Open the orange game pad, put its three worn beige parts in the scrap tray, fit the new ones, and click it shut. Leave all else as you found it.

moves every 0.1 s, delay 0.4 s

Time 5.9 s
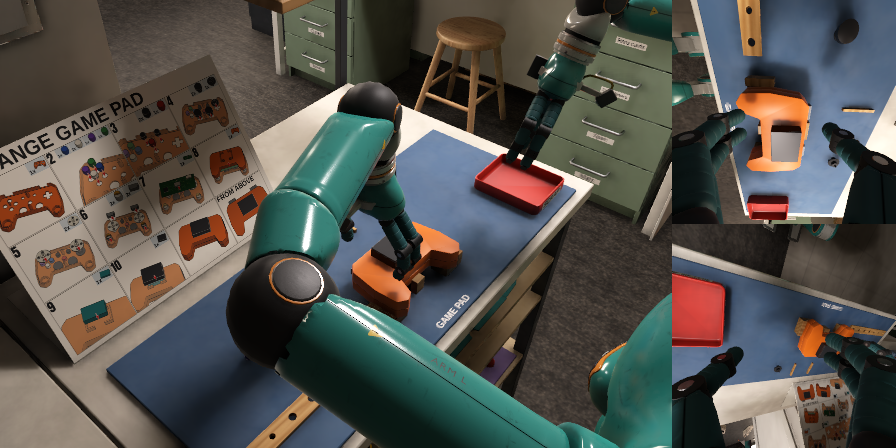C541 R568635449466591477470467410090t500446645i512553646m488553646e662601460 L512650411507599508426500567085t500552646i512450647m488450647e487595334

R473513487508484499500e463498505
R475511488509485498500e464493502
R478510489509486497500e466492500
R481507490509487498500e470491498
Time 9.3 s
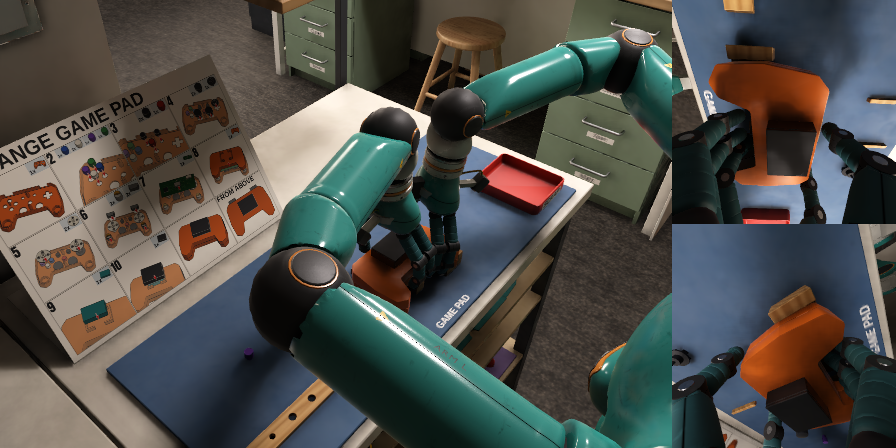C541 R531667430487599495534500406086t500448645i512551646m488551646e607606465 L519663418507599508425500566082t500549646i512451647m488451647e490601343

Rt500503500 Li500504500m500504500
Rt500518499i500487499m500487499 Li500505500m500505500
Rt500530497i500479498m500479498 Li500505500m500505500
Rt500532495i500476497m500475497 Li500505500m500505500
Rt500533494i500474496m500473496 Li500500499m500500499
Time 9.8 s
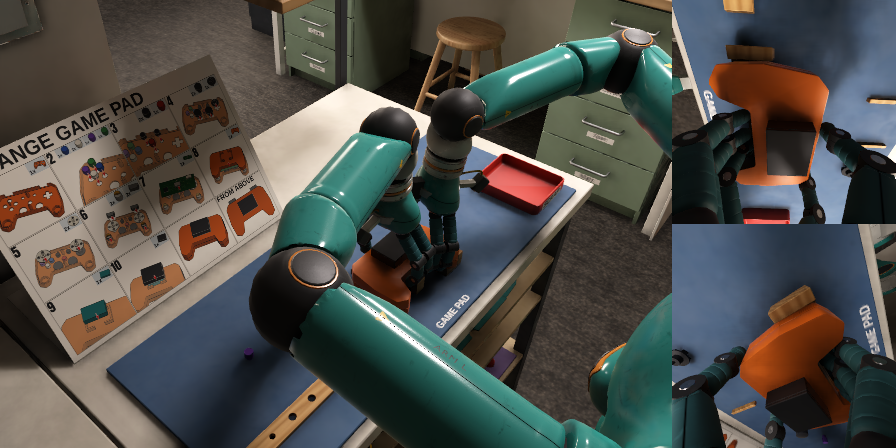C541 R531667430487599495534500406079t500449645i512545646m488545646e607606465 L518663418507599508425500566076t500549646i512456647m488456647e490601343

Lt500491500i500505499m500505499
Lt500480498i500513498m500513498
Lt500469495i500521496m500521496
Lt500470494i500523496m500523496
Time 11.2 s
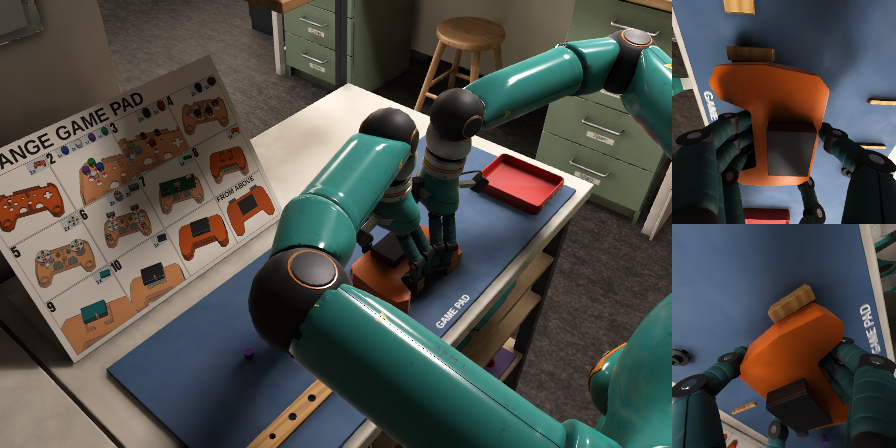C541 R531667430487599495534500406073t500453645i512542646m488544646e606606465 L518663418507599508425500566065t500544645i512461646m488462646e490601343

L497497499
L497496499
L497495499
L496494499
L496493499
L497492499
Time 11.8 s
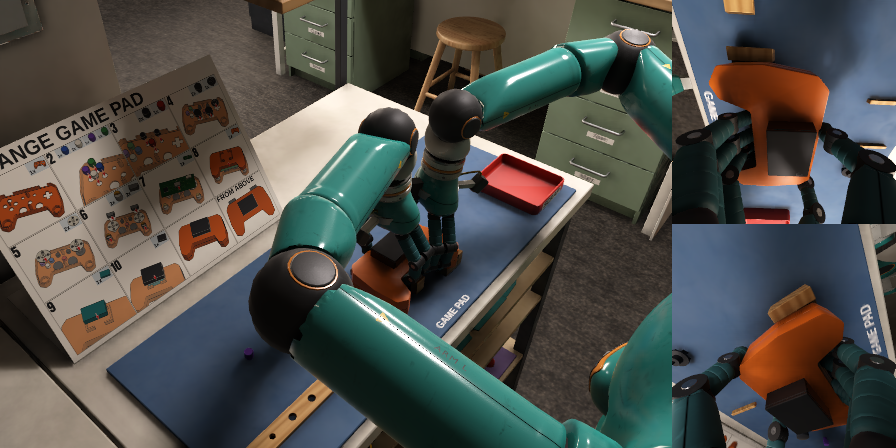C541 R531667430488599496534500406073t500453645i512542646m488544646e606606465 L518663418507599508425500566066t500544645i512461646m488462647e490601343

Li500526494m500526494
L500499500
R498505500500500500500 L500500501
R499503501500499501500 L501500501
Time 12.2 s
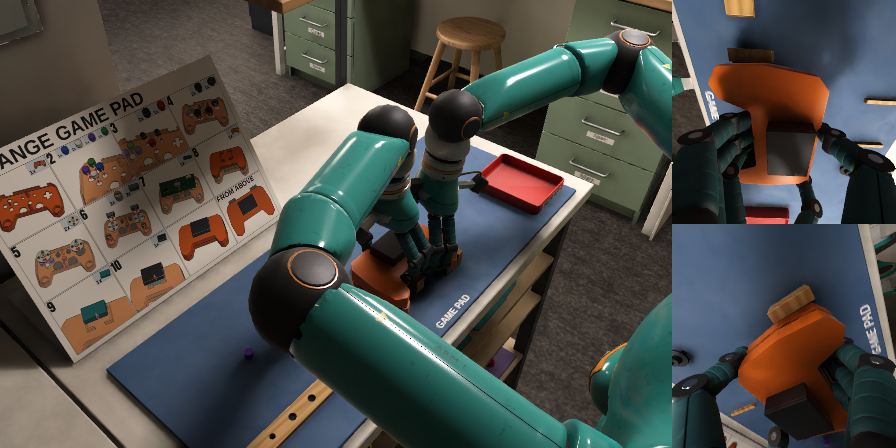C541 R531667430488599496534500406071t500454645i512542646m488543646e606606465 L518661418507599508425500566062t500542645i512462646m488463647e490601342

R499502501500499501500e502496500
R500501501e502496500
hold
hold
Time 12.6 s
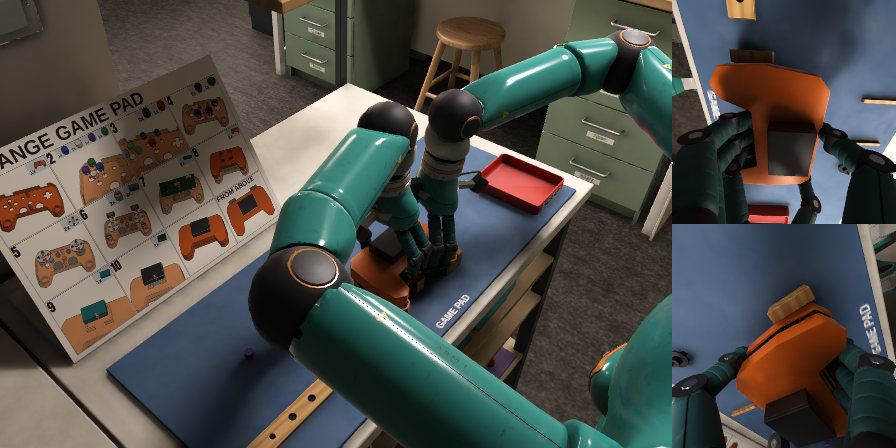C541 R531667430488599495533500406072t500454645i512542646m488543646e606606465 L518660418507599508425500566064t500544645i512462646m488463647e490600342

Lt500467493i500525494m500525494
hold
Rt500524497i500481498m500479498
Rt500508500i500493500m500493500
Rt500499500i500501500m500501500
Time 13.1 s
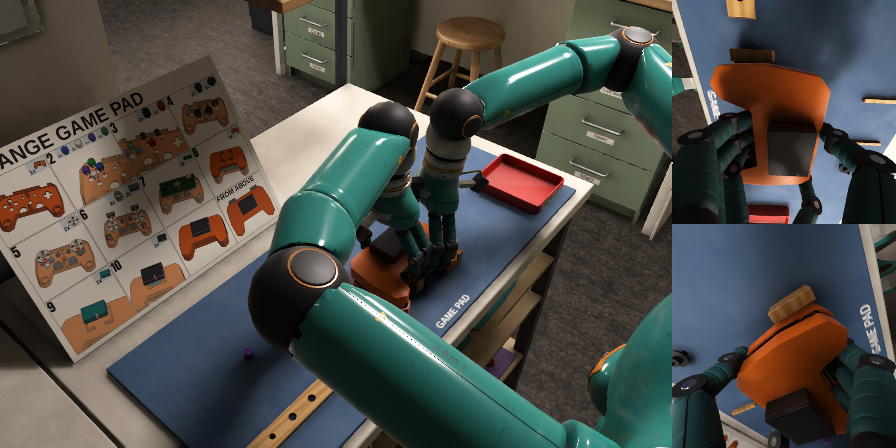C541 R531667430487599495534500406073t500453645i512542646m488544646e607605465 L518660418507599508425500566065t500545645i512462646m488462647e490600342

Rt500498500i500502500m500502500
Rt500497500i500503500m500503500
Rt500496500i500504500m500504500
R500500500500500500500t500493500i500510500m500508500
R500500500t500495500m500506500
Rt500498500i500506500
Ri500501500
hold
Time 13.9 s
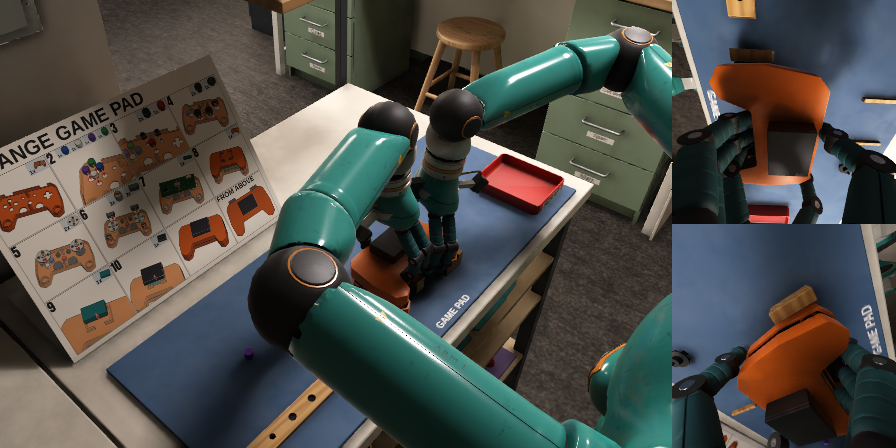C541 R531668431487599495534500406082t500449645i512547647m488549646e607605465 L518660418507599508425500566065t500545645i512462646m488462647e490600342

Rm500503500
R500499500
R500494500
R499488500m500503500 L500499500
R499478500m500501500 L500494500
R500469500m500499500 L501489501
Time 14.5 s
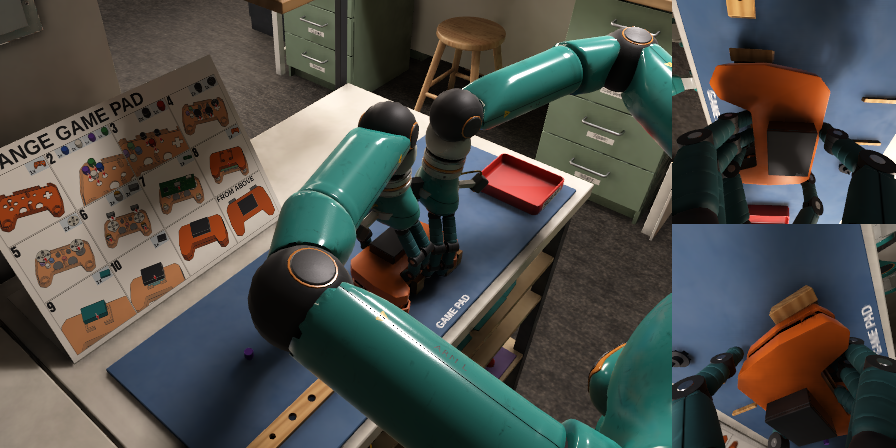C541 R531668431487599495534500406090t500446645i512554647m488552647e607605465 L518660418507599508425500566065t500545645i512462646m488462647e490600342

R503468503 L501486501
R506473507 L499486500
R508481509 L490485497
R509489509 L480486494
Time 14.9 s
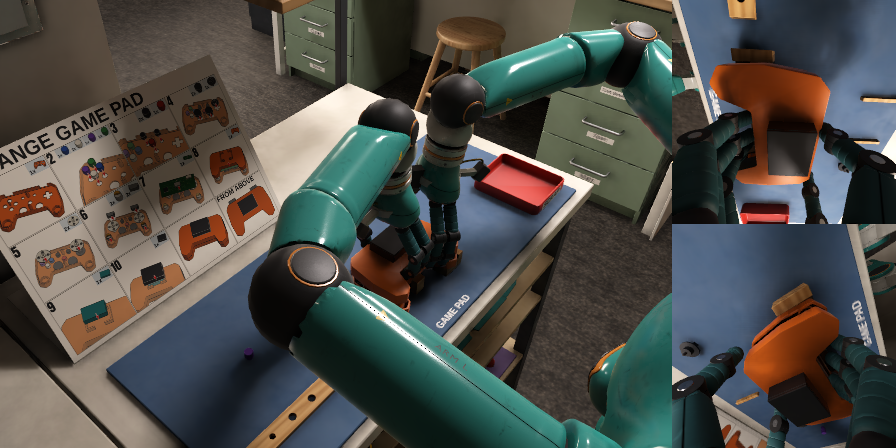C541 R531660431487599495534500406091t500446645i512554647m488555647e607603465 L518659418507599508425500566065t500545645i512462646m488462647e490600342

R505496505 L468491488
L458496482
L451499480
R500500500 L448500481
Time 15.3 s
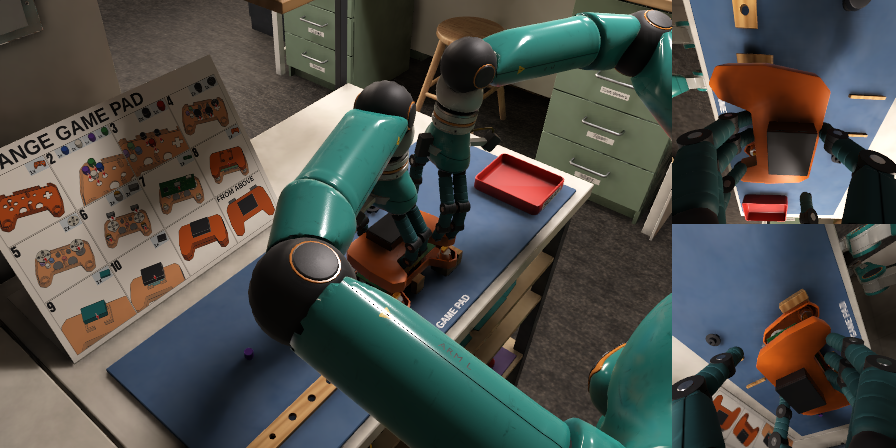C541 R534650434487599495534500406091t500446645i512554647m488554647e610598464 L515653417507599508425500566065t500545645i512462646m488462647e490597342

L448501481
L450500481
L451500481
L452501482
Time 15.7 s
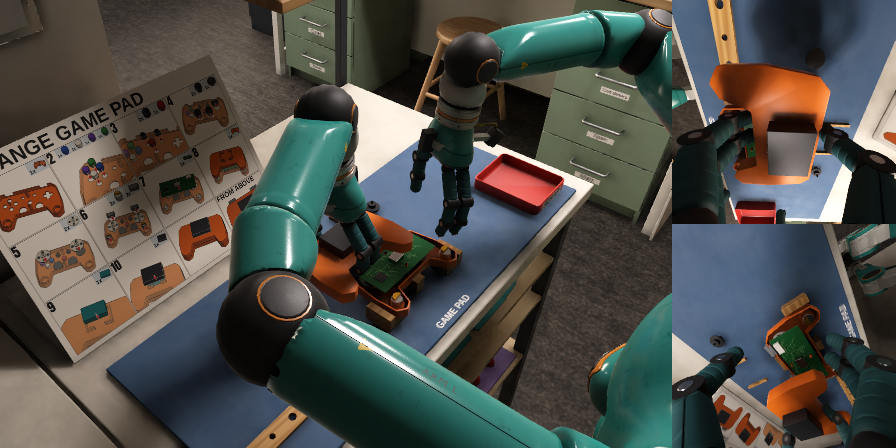C541 R535649434487599495534500406091t500446645i512554647m488554647e612598465 L499651411507599508425500566065t500545645i512462646m488462647e485597332

L451501483
L450500484
L451499484
L454500484
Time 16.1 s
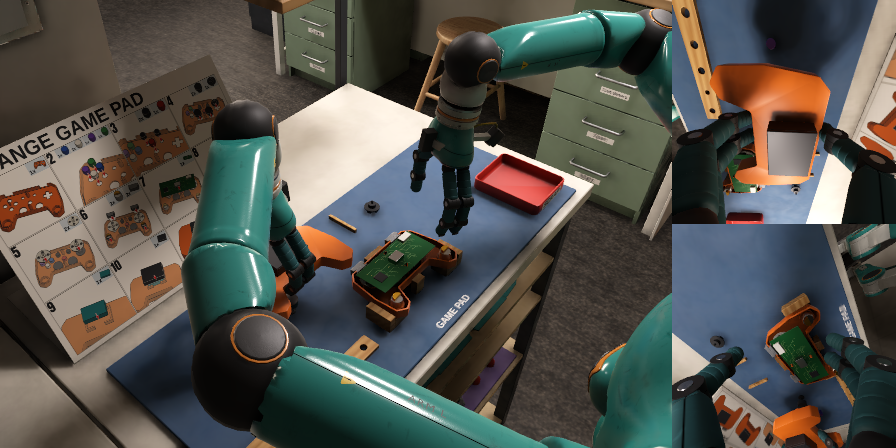C541 R535649435487599495534500406091t500446645i512554647m488554647e612598465 L474651402507599508425500566065t500545645i512462646m488462647e481600324

L462508486
L473517490
L485526494
L494531497
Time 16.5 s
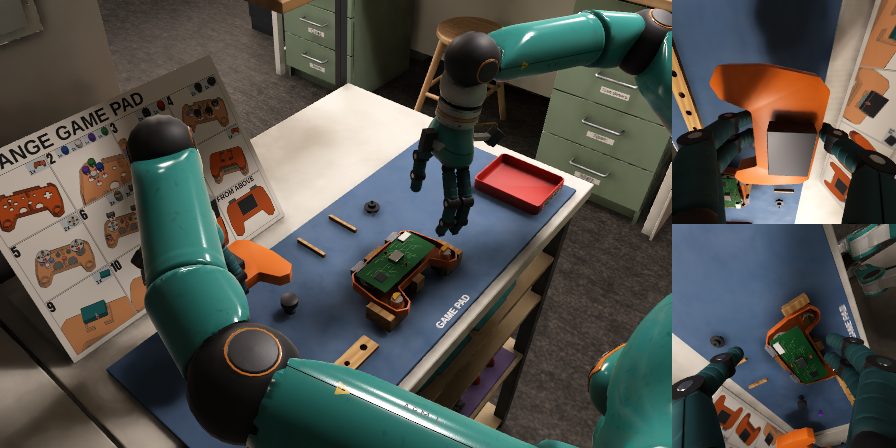C541 R535649435487599495534500406091t500446645i512554647m488554647e612598465 L453651395507599508425500566065t500545645i512462646m488462647e480602323

L499530499e497509496
L500525500e498508497
L500517500
L501511500
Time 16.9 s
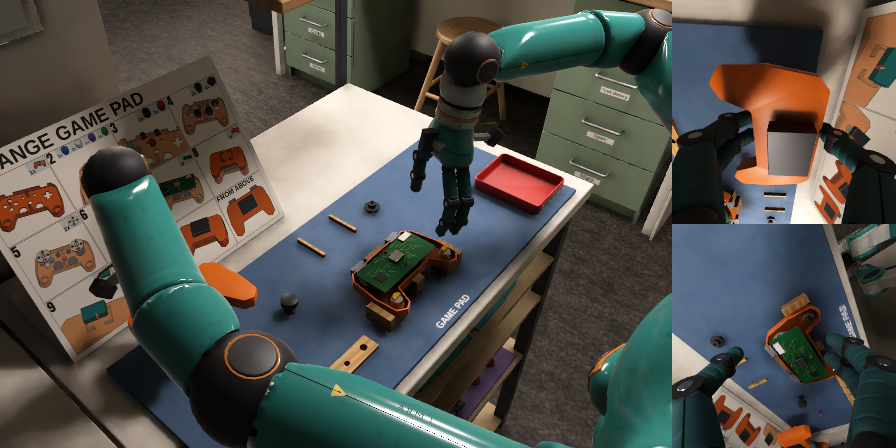C541 R535649435487599495534500406091t500446645i512554647m488554647e612598465 L442660391507599508425500566065t500545645i512462646m488462647e479607324

hold
hold
L500500500
hold
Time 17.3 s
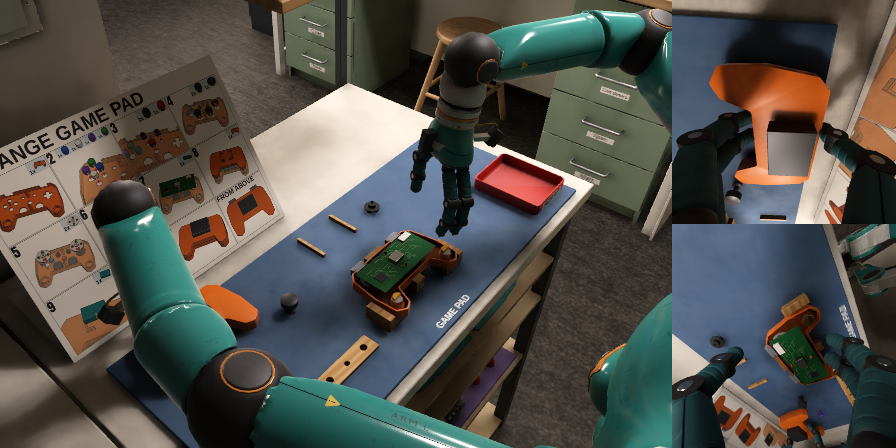C541 R535649435487599495534500406091t500446645i512554647m488554647e612598465 L442670391507599508425500566065t500545645i512462646m488462647e478611323

R499500499t500504500i500496500m500496500 Lt500475496i500519496m500520496
R497500497500497499500t500512500i500488500m500488500 Lt500491499i500507499m500507499
R493500494501492498500m500488500 Lt500501500i500499500m500499500
R489500489502488497500i500488500m500488500 Lt500502500i500498500m500498500
R486500485502484496500t500504500i500488500m500488500 L500499500t500503500i500497500m500497500
R484500484502482496500t500503500i500488500m500488500 L500493500t500504500i500496500m500496500
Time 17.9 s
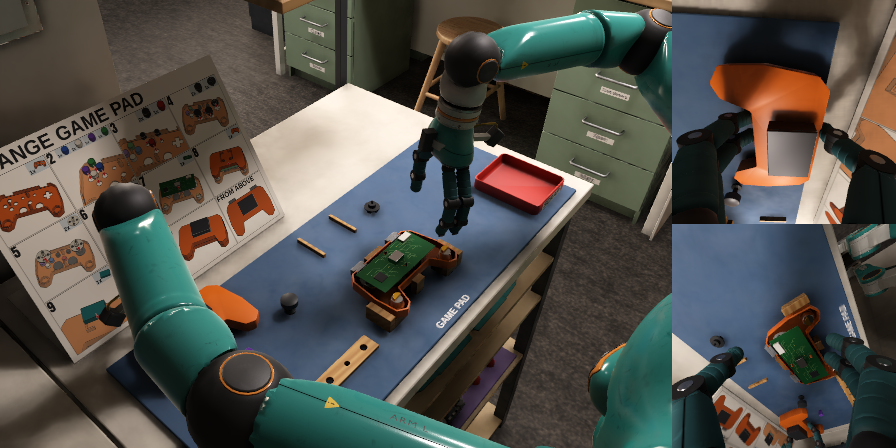C541 R535649434487599495534500406090t500446645i512553647m488553647e612598465 L442670391507599508425500566065t500545645i512462646m488462647e478612323

R482499483503482496500t500505500i500488500m500488500 L500486501t500509500i500489500m500488500
R483500484503482496500t500511500i500488500m500488500 L500477501t500506500m500490500
R484502485503483497500t500512500i500488500m500488500e475497486 L501472501t500502500i500493500
R489507490503488498500t500512500i500488500m500488500 L500477500499498500500
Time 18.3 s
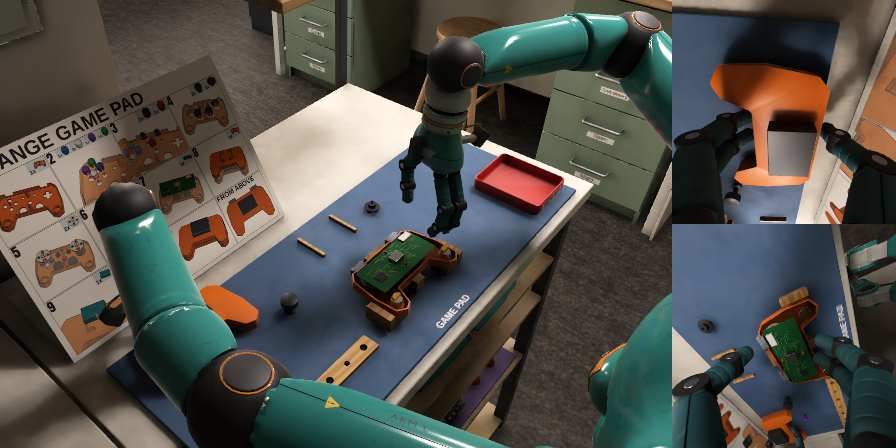C541 R531649431492600495546500411067t500457645i512541647m488541647e603598462 L442670391507599508425500566070t500547645i512460646m488460647e478611323

R495511494502493499500t500512500i500487500m500488500 L500485499499495501500
R499513498t500512500i500489500m500490500 L501491500498490501500
R500511500t500512500i500494500m500495500 L500491500497485502500
Rt500506500i500498500m500499500 L501493501497483502500
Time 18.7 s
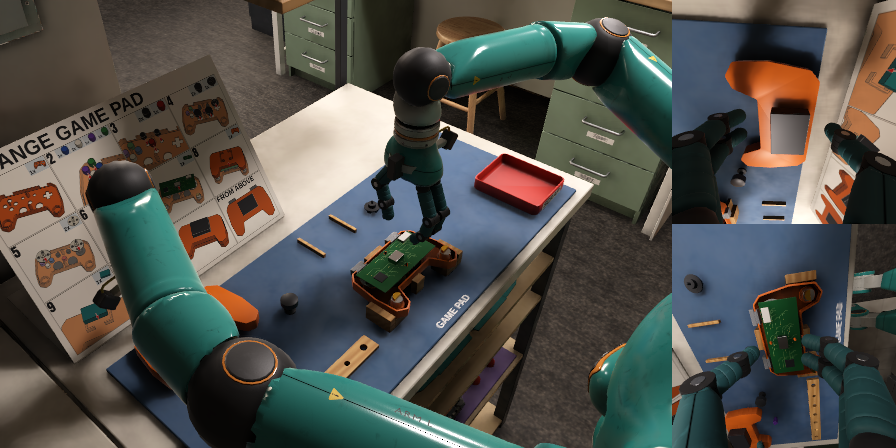C541 R523650423499600498571499430042t500466645i512526647m488525647e591598457 L442661391507599508425500566087t500554645i512450647m488450647e479607324

R500502500t500503499i500495499m500495499 L500494500497482502500
Rt500503500i500499500m500498500 L500494500496482501500
Rt500502499i500498499m500498499 L500495500497483501500
Rt500505499i500497499m500497499 L501497500498487501500
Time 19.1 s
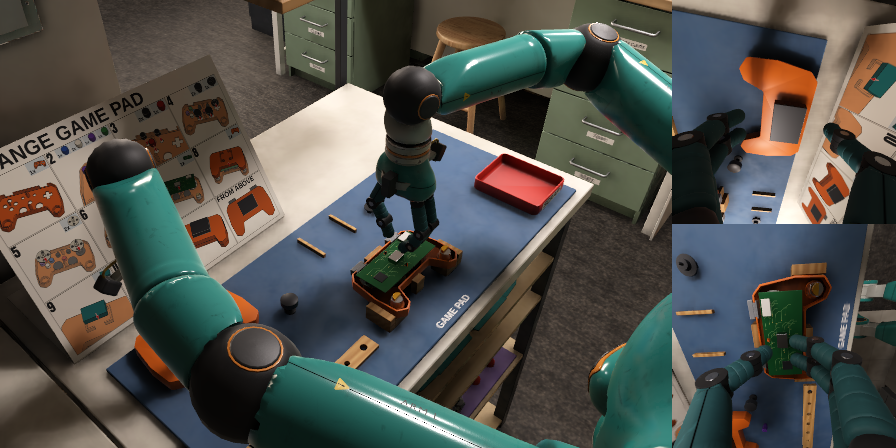C541 R522654422501600500575500434016t500480646i512513647m488514647e588600456 L442656391504600506416500555087t500553645i512450647m488449647e480604324

Rt500499500i500500499m500499500 L500498500498491501500
Rt500502499i500498499m500498499
Rt500501501i500502501m500502501
Rt500501500i500499500m500499500 L500500500500500500500
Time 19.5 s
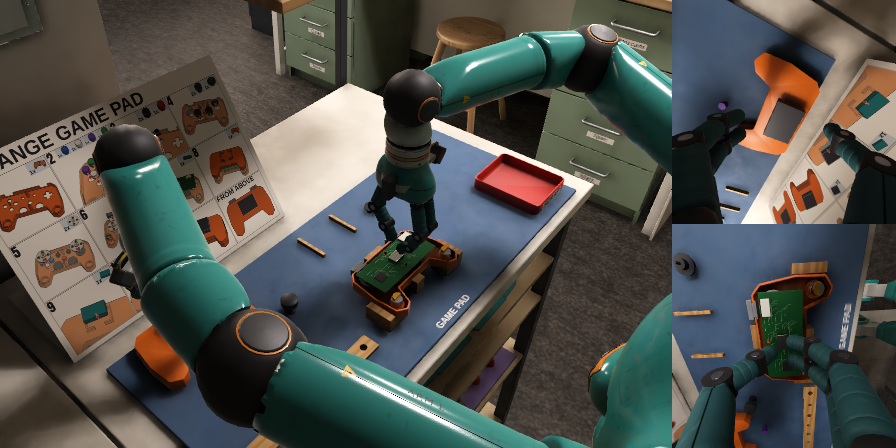C541 R522655422500600500575500434009t500485645i512511647m488511646e588600456 L443654391501600502405500531087t500553645i512450647m488449647e481602326

Rt500504499i500497499m500497499
Rt500501500i500501500m500501500
Rt500500501i500502501
Rm500503501
hold
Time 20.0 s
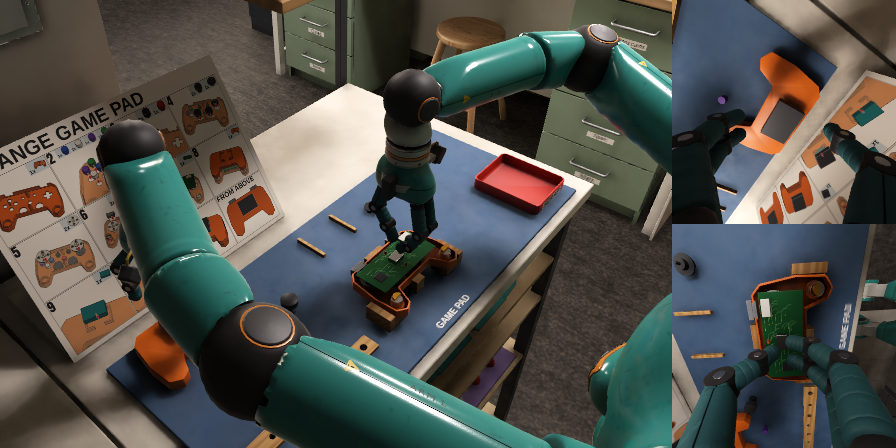C541 R522655422500600500575500434006t500487645i512510646m488510646e588600456 L443653391500600500403500523087t500553645i512450647m488449647e482602327

hold
R500505499 Lt500492500i500504500m500504500
R499510497 Lt500484500i500512500m500512500
R499512498500499500500 Li500512500m500512500
R500510499 Lt500492500i500512500m500512500
R500508499 Li500512500m500512500
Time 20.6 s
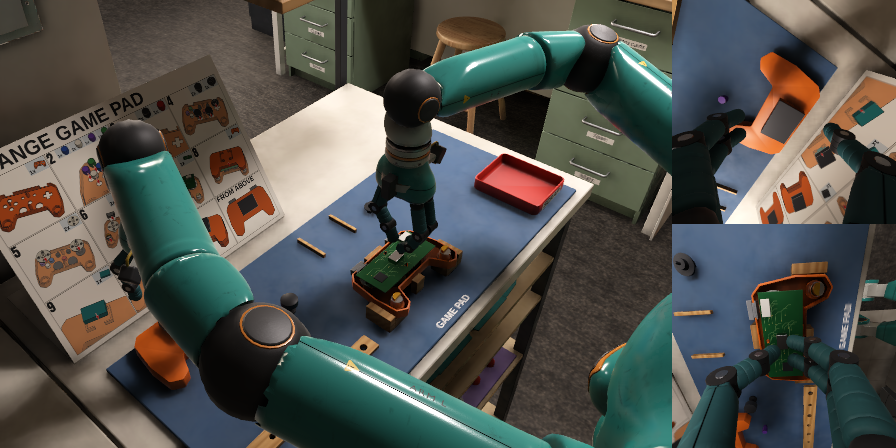C541 R522655422500600500575500434007t500487646i512511647m488511646e588600456 L443653391500600500403500523087t500553645i512450647m488449647e482602327

R500506499 Lt500491500i500512500m500512500
R500503500 Lt500489500i500512500m500512500
Lt500489500i500512500m500512500
Lt500489500i500505500m500505500
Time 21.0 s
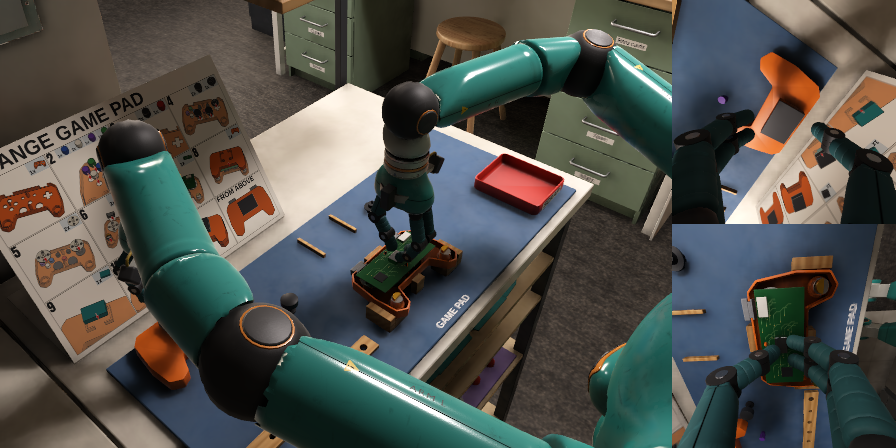C541 R522659421500600500576500435007t500487646i512511647m488511646e588602456 L443653391500600500403500523063t500539645i512459647m488459647e482602327

Lt500496500i500505500m500505500
Lt500496500i500503500m500503500
Lt500499500
Rt500502500i500497500m500498500
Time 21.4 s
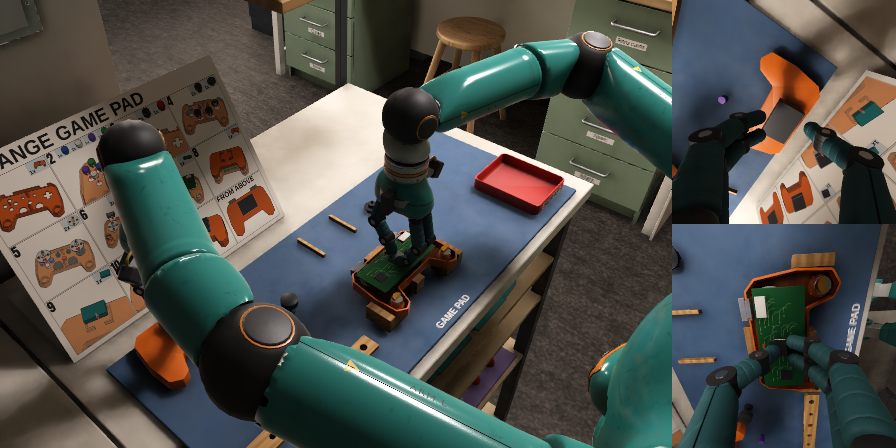C541 R522661421500600500576500435006t500487645i512511647m488511646e588603456 L443653391500600500403500523038t500529645i512474647m488474647e482602327

Rt500505500i500495500m500496500 Lt500498500i500502500m500502500
Ri500495500 Lt500499500i500501500m500501500
Rt500505500i500495500m500495500 Lt500498499i500502499m500502499
Rt500502500i500499500m500498500 Lt500499500i500499500m500499500
Rt500503498i500497498m500499499 Lm500499500
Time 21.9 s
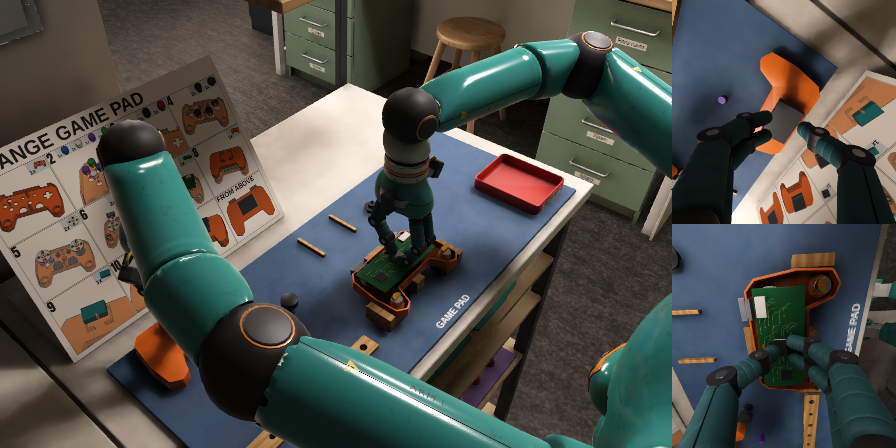C541 R522661421500600500576500435006t500488645i512511647m488511646e588603456 L443653391500600500403500523027t500523645i512479647m488479647e482602327

Rt500503498
Ri500498499
hold
hold
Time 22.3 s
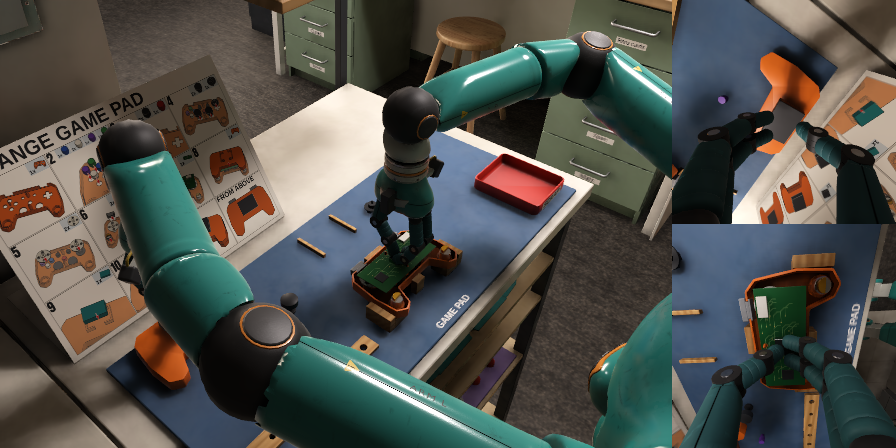C541 R522660421500600500576500435000t500491646i512507647m488507646e588603456 L443653391500600500403500523024t500522645i512480646m488480646e482602327

R500498499 L500500500500498500500
R500494499 L500500499500496500500
R500489500 L500500499500493500500
R500486501 L499500500500490500500
R493483507 L500500501500491500500
R485482515 L500500501500493500500
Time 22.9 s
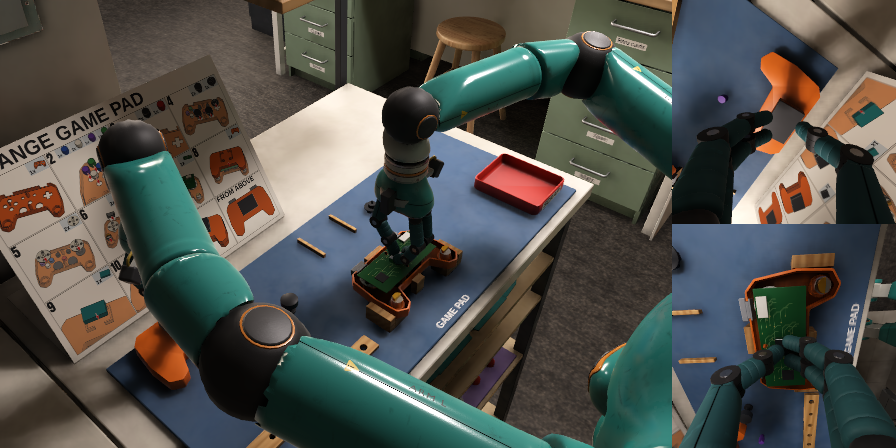C541 R522660421500600500576500435000t500491645i512507647m488507646e588603456 L443653391500600500402500521025t500521645i512480647m488479646e482602327

R475487523
R467494529500501500500
R463498532
R460499534
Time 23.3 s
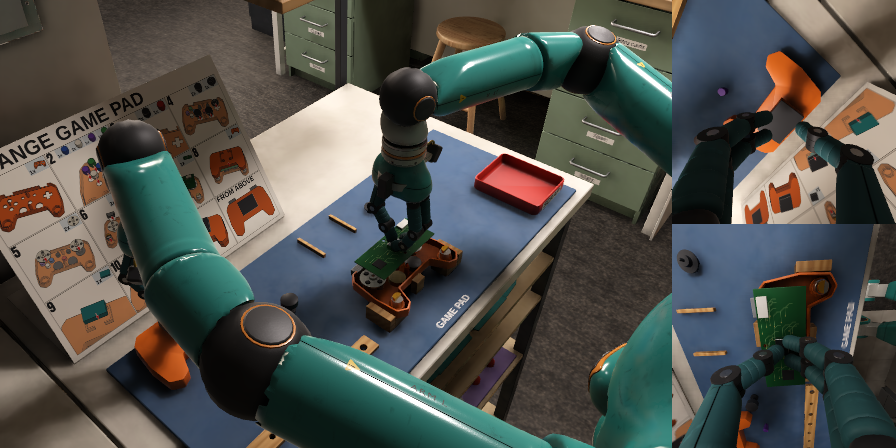C541 R520654423500600500576500435000t500492645i512507647m488507646e587600455 L443653391500600500400500509025t500521645i512480647m488479646e482602328

R465505530
R472513523
R481522516
R490529509
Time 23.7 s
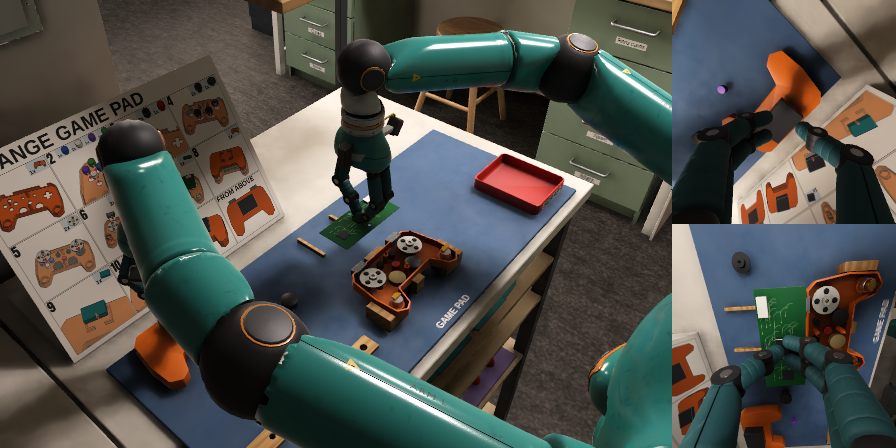C541 R505651436501600499575499434000t500492645i512507647m488507646e580601450 L442653391500600500400500506025t500521645i512480647m488479646e482602328

R496530505
R499526502
R500519500
R500510499
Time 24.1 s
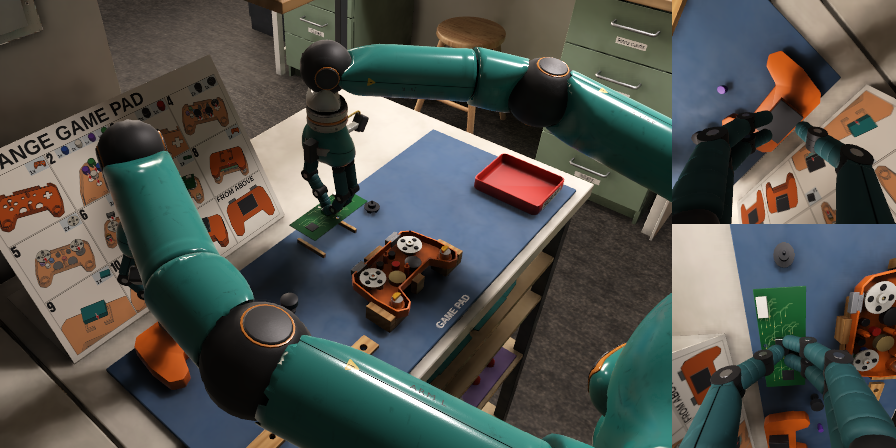C541 R495658445501600499575499434000t500492645i512507647m488507646e569605441 L442653391500600500400500506025t500521645i512480647m488479646e482602328

R501504500
hold
R500501500
hold
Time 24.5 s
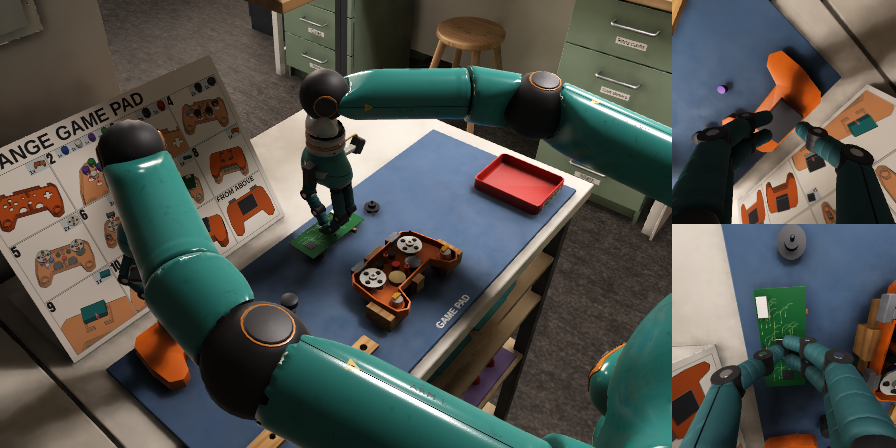C541 R494668446501600500575500434000t500492645i512507647m488507646e569611442 L442653391500600500400500507025t500521645i512480647m488479646e482602328

Rm500499500
Rt500500499i500500499m500501500
Rt500493500i500507500m500507501
Rt500488501i500512500m500512501
Rt500487501i500514501m500512501
Ri500509500m500508500
Rt500496500
hold
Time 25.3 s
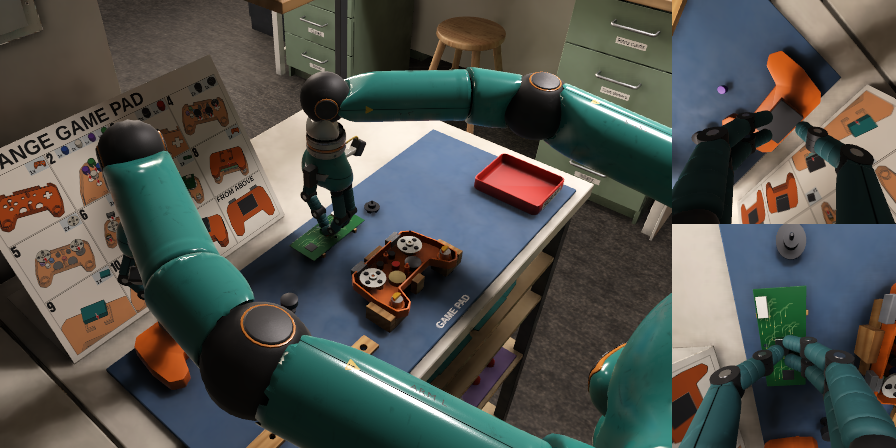C541 R494668446500600500575500434000t500491645i512507646m488508646e569611442 L442653391500600500400500506025t500521645i512480647m488479646e482602328

R500499500
R500494500
R500488500
R502479499500501500500
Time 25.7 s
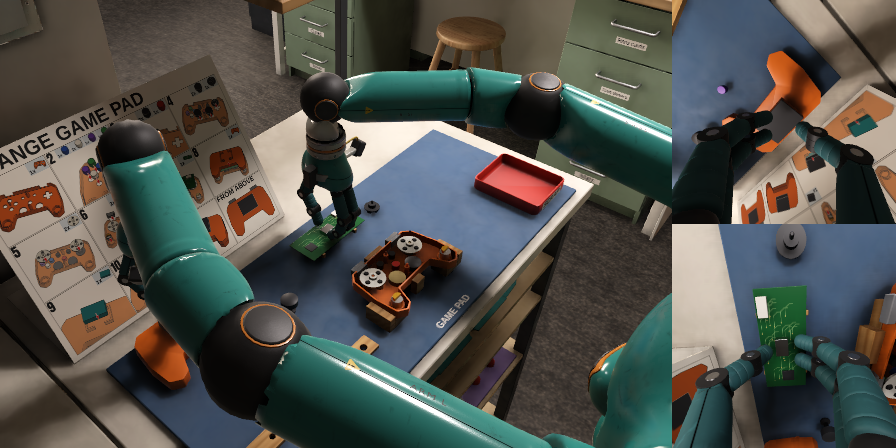C541 R494668446500600500575500434024t500478646i512520647m488520647e569611442 L442653391500600500400500507025t500521645i512480647m488479646e482602328

R504472498500502500500
R511473496500506500500
R519481493500510500500
R526489491500514500500
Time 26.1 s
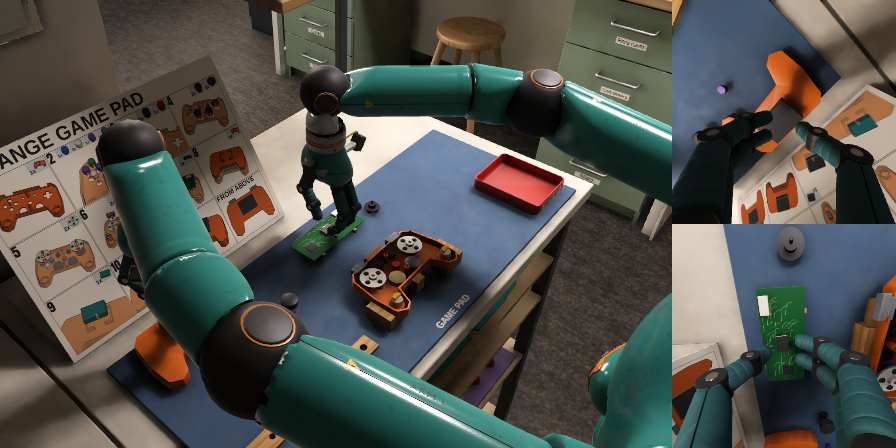C541 R494664445500600500575500434025t500478646i512520646m488520647e569610442 L442653391500600500400500506025t500521645i512480647m488479646e482602328

R530494489500517499500e526490520
R531498488499517499500e526490519
R531498487499517500500e526493517
R531499486500518500500
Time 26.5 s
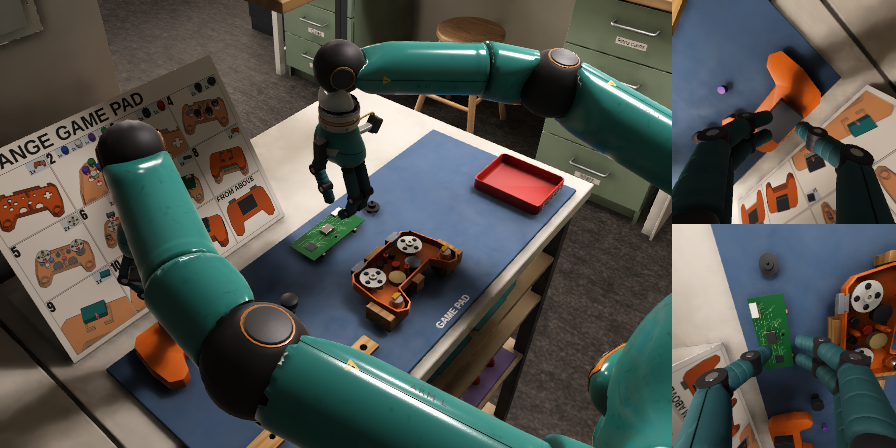C541 R501654443500600500567500426025t500478646i512520646m488520647e574604446 L442653391500600500400500506025t500521645i512480647m488479646e482602328

R530499486500518499500
R528501487499516499500
R526503488499515500500
R518509492499511500500
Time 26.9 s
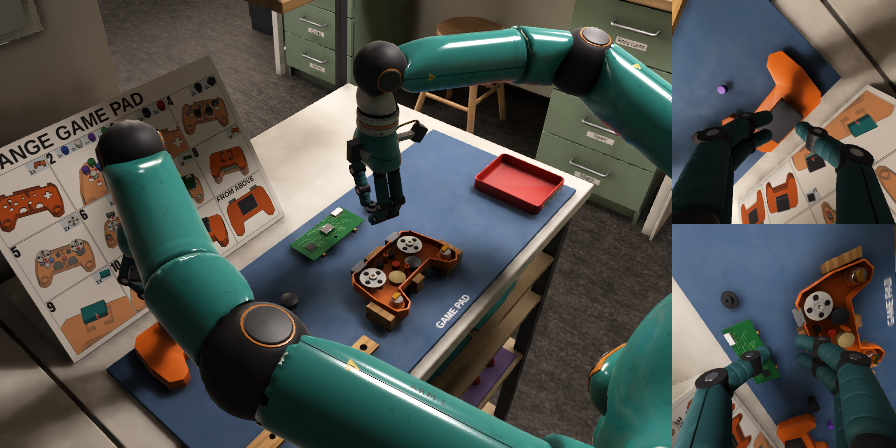C541 R514653437500600500545501411025t500478646i512520646m488520647e586600454 L442653391500600500400500506025t500521645i512480647m488479646e482602328

R509513496499506499500
R503513499
R501510500
R500506500
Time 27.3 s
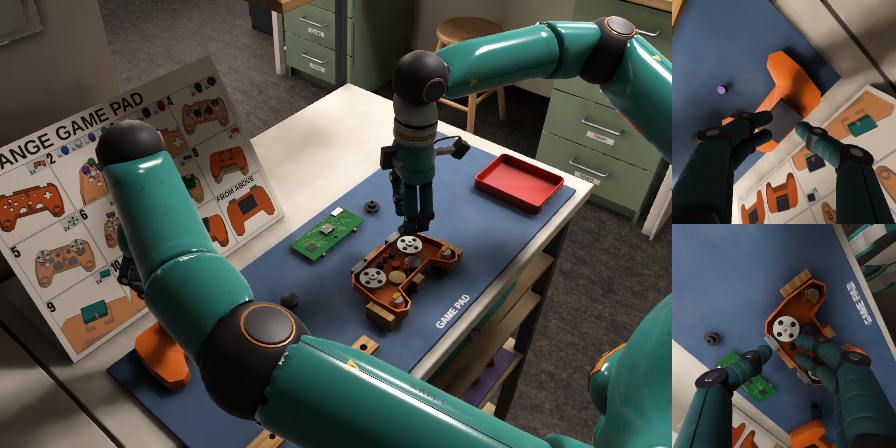C541 R526654432499600500523500403025t500478646i512520646m488520647e595599459 L442653391500600500400500507025t500521645i512480647m488479646e482602328

hold
hold
R500500500
hold
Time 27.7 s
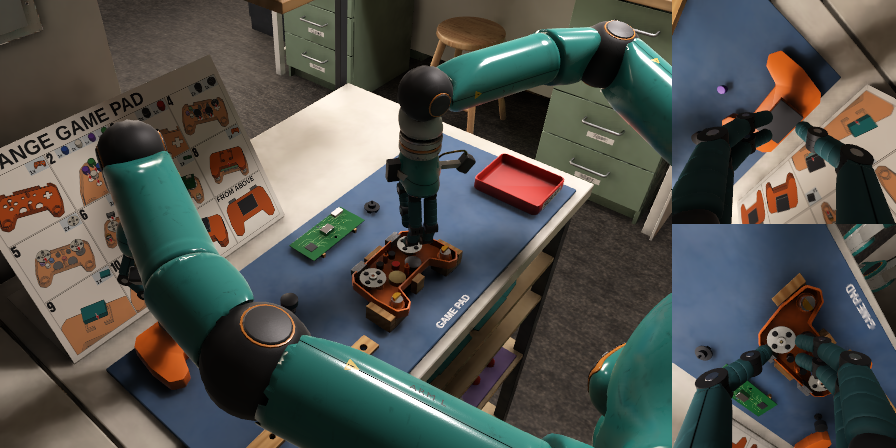C541 R527659431501600500520499402025t500478646i512520646m488520647e596601460 L442653391500600500400500506025t500521645i512480647m488479646e482602328

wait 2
R500505501
R500509501501500500500
R500510501
R500509500
R500507500
R500505500
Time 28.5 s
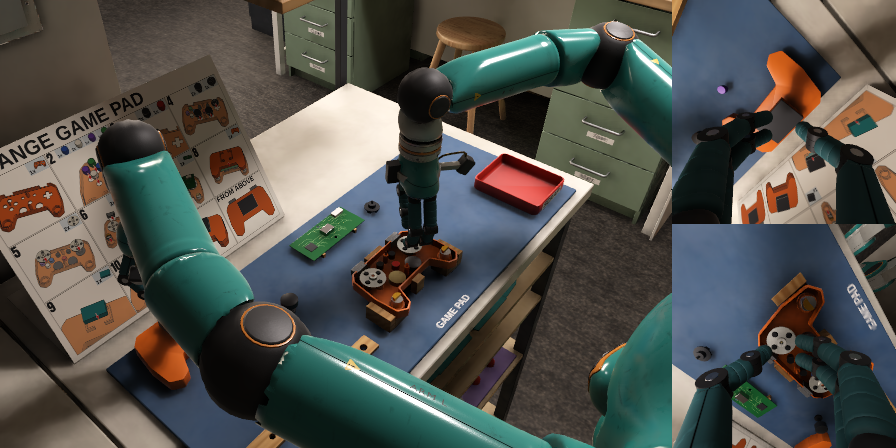C541 R527660431500600499520499402025t500478646i512520646m488520647e596601460 L442653391500600500400500506025t500521645i512480647m488479646e482602328

hold
R500501500
hold
hold
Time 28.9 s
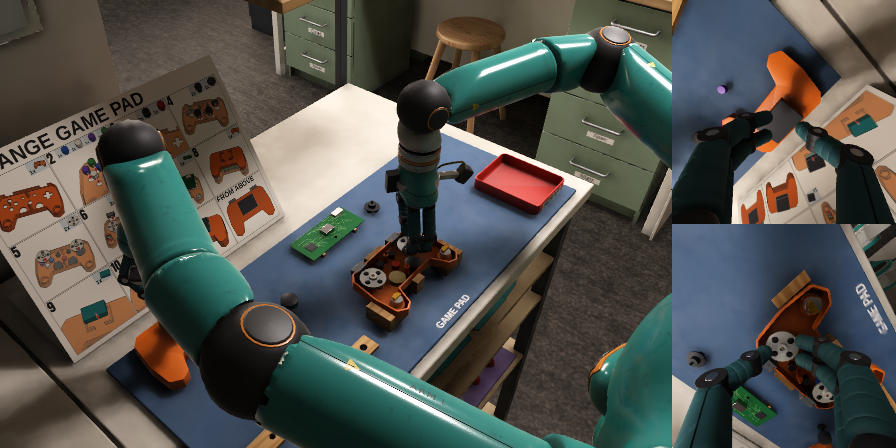C541 R527664432501600500520500402025t500478646i512520646m488520647e596603461 L442653391500600500400500507025t500521645i512480647m488479646e482602328

Rt500506500i500495500m500495500
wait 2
Rt500503498i500499499m500499499
Rt500504498i500498499m500498499
hold
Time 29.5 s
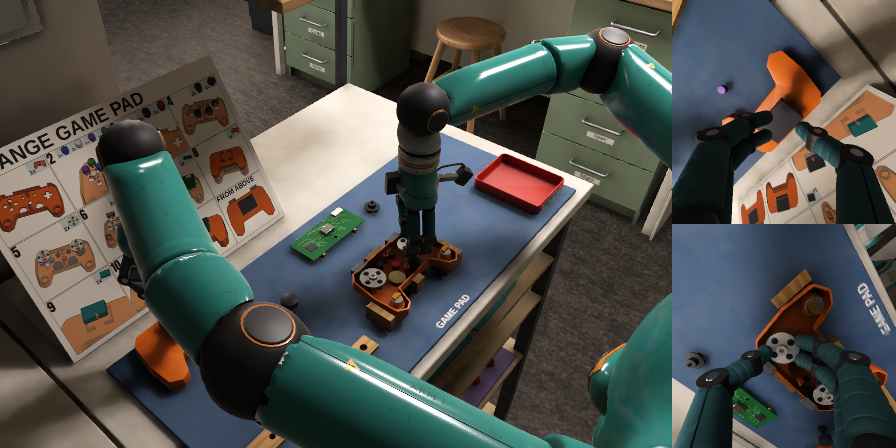C541 R527665432501600500520500402022t500480646i512519647m488519647e596603461 L442653391500600500400500506025t500521645i512480647m488479646e482602328

Rt500506498i500496499m500496499
R500499500
R500495500
R500488501
